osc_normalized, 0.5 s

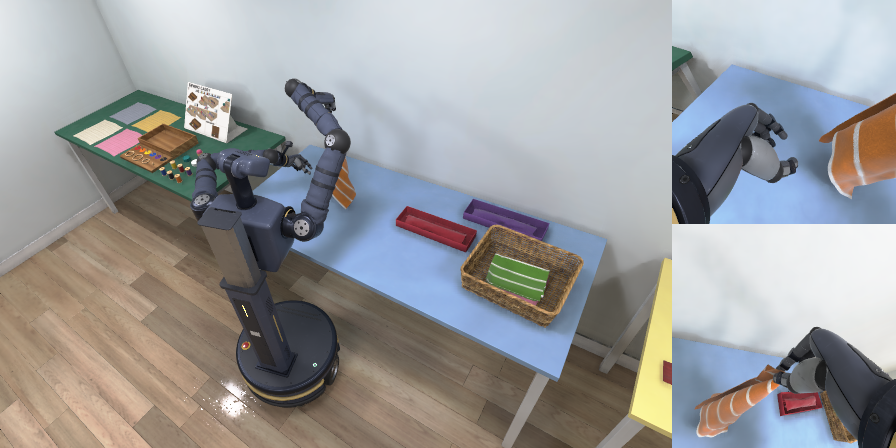R 556 -167 473, 15 -14 -98, 72 -66 21, 0, tips 15 38 126, 17 51 126, 6 45 63, -11 43 56, -22 42 51. L 554 -24 163, 8 -70 -71, -96 -24 13, 19, tips 15 -24 124, 15 -71 125, 6 -44 74, -10 -40 66, -22 -39 60. Base. Camera -918 -794 1336, 66 30 -69, 32 -94 -10

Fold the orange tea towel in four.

[0.000, 0.000, 0.000, 0.000, 0.000, 0.000, 1.00, 0.000, 0.000, 0.000, 0.000, 0.000, 0.000, 0.000, 0.000, 0.000, 0.000, 0.000, 0.000, 0.000, 0.000, 0.000, 0.203, -0.274, -0.107, -0.216, -0.121, -0.219, 0.64, 0.001, 0.007, 0.002, 0.001, -0.008, 0.002, 0.000, -0.004, 0.004, 0.000, 0.000, 0.004, 0.002, -0.001, 0.003, 0.000, 0.000, 0.000]
